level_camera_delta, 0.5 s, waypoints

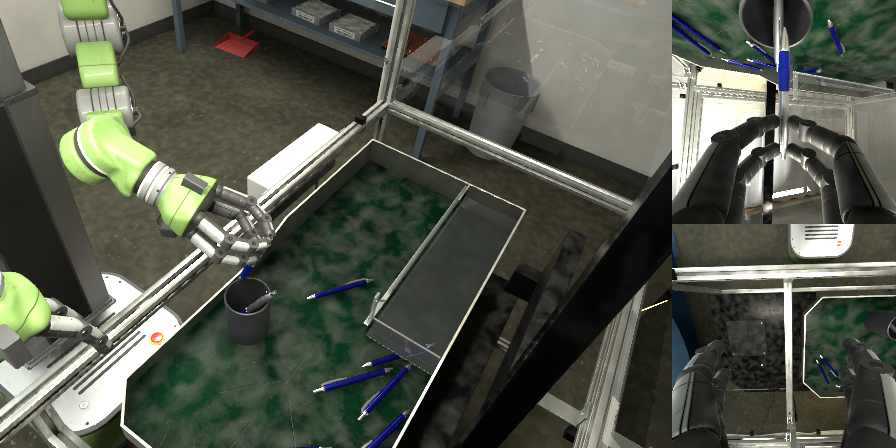R -251 485 226, 0 100 0, 54 0 84, 126, tips 18 -74 147, 18 74 147, -18 74 147, -18 -74 147. L -54 541 489, 89 40 -23, 25 0 97, 7, tips 18 11 146, 18 -12 147, -18 -10 147, -18 10 146. Camera 1593, 8 71 70, 99 -11 0

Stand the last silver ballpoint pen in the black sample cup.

R500500500 L499500501498507494493t500493497i500511496m500510496r500491496
